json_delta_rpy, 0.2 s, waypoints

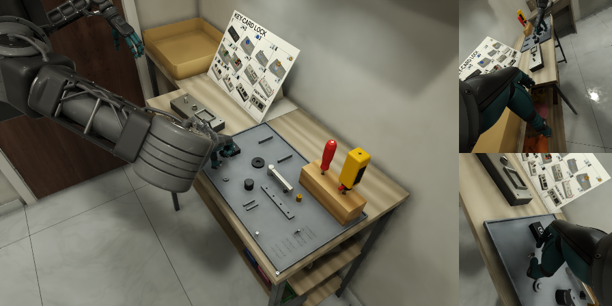R 446 -249 26, 9 -15 -98, 86 50 0, 15, tips 17 25 107, 17 66 108, 6 44 74, -10 40 66. L 375 396 153, 0 0 -100, -42 91 0, 96, tips 15 12 123, 21 -106 124, 4 -106 125, -13 -107 122. Base. Camera 93 -871 783, 37 60 -71, 85 -53 -1

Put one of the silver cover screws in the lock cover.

{"right": {"position": {"x": 0.0, "y": 0.0, "z": -8.0}, "rotation": {"roll": 0.0, "pitch": -0.1, "yaw": 0.0}, "grip": 0.16, "thumb": {"thumb_x": 0.0, "thumb_y": -2.0, "thumb_z": -1.0}, "index": {"index_x": 1.0, "index_y": -3.0, "index_z": -1.0}, "middle": {"middle_x": 0.0, "middle_y": 0.0, "middle_z": -2.0}, "ring": {"ring_x": 0.0, "ring_y": 0.0, "ring_z": -1.0}}, "left": {"position": {"x": 0.0, "y": 0.2, "z": 0.1}}, "base": {"forward": 0.2, "left": 0.0, "turn_left": 0.0}}
